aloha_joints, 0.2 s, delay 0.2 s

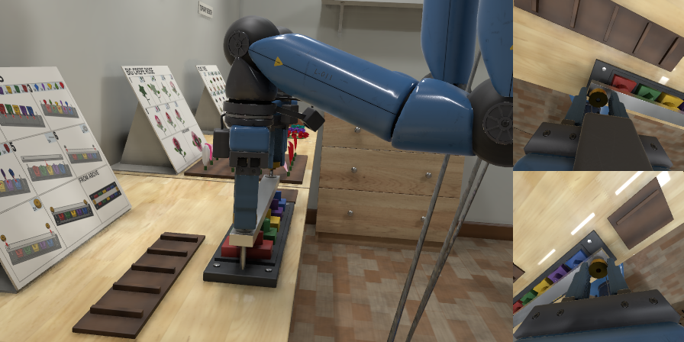R joints 13 -10 120 0 -111 -165, 359 -279 822, 0 0 -100, -47 -88 0, 32. L joints -22 -7 116 0 -108 32, 360 101 811, 0 0 -100, 17 -98 0, 42. Torso joints 669. Camera 264 846 1016, 11 -98 -19, -99 -12 5
[-0.388, -0.131, 2.024, 0.000, -1.893, 0.562, 0.44, 0.225, -0.167, 2.094, 0.003, -1.929, -2.875, 0.34, 0.669]

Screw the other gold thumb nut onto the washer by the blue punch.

[-0.387, -0.131, 2.025, 0.000, -1.893, 0.562, 0.44, 0.221, -0.174, 2.084, 0.003, -1.912, -2.871, 0.31, 0.669]
